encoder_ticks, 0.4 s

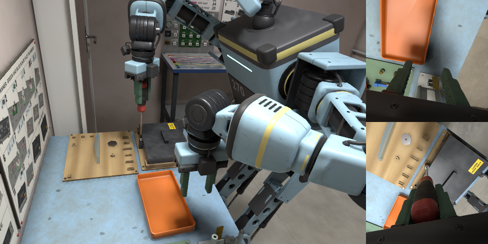R joints 143 13 -111 95 -61 74 120, 465 -15 1045, 0 3 -100, -73 -68 -2, 29. L joints 113 71 -88 126 -90 91 -35, 392 320 960, 0 0 -100, -100 1 0, 50. Torso joints 430. Base. Camera 599 758 1399, -30 -82 -48, -95 29 9
3678,2198,786,3127,1350,2890,3411,29,3336,2855,1046,3487,1030,3084,1646,50,430,0,0,2048

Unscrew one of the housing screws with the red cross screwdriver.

3691,2190,760,3132,1360,2864,3543,0,3335,2855,1045,3485,1029,3083,1645,50,430,0,0,2048
